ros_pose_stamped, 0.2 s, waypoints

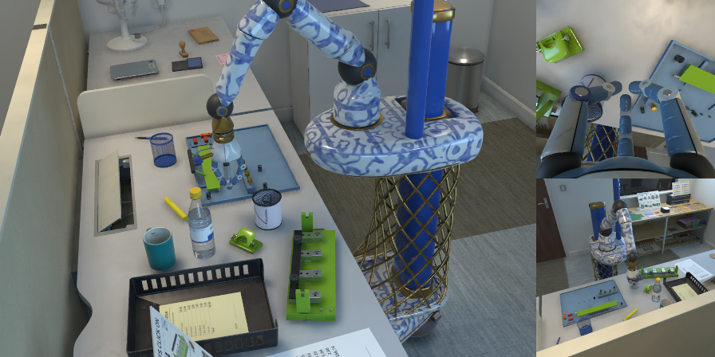R 475 63 124, -1 0 -100, -17 -99 0, 12, tips 0 -15 145, 12 7 145, -12 7 144. Base. Camera 635 1588 1106, -15 -83 -54, -97 22 -6
pose: {position: {x: 0.4753, y: 0.0634, z: 0.1238}, orientation: {x: 0.997, y: -0.083, z: -0.004, w: 0.002}}
gripper: {position: 0.0122}
thumb: {thumb_x: 0.0000, thumb_y: -0.0145, thumb_z: 0.1448}
index: {index_x: 0.0119, index_y: 0.0070, index_z: 0.1446}
middle: {middle_x: -0.0121, middle_y: 0.0068, middle_z: 0.1445}
base: {forward: 0.0000, left: 0.0000, turn_left: 0.000}

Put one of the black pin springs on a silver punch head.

pose: {position: {x: 0.5042, y: 0.0142, z: 0.1235}, orientation: {x: 0.997, y: -0.083, z: -0.003, w: 0.003}}
gripper: {position: 0.0195}
thumb: {thumb_x: 0.0000, thumb_y: -0.0181, thumb_z: 0.1462}
index: {index_x: 0.0155, index_y: 0.0088, index_z: 0.1465}
middle: {middle_x: -0.0153, middle_y: 0.0088, middle_z: 0.1465}
base: {forward: 0.0001, left: -0.0001, turn_left: 0.000}
